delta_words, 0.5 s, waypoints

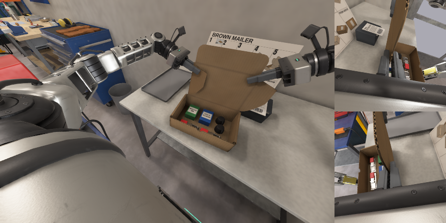R 296 215 347, -73 57 37, 49 6 87, 3. L 126 229 437, 80 35 -49, -50 -6 -86, 7. Base. Head 36 48. Camera 1285, 0 74 67, 100 0 0

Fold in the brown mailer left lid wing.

R right 0 tipaway 0 close 3 L right 1 away 2 tipaway 0 close 6 B500500500 E501500
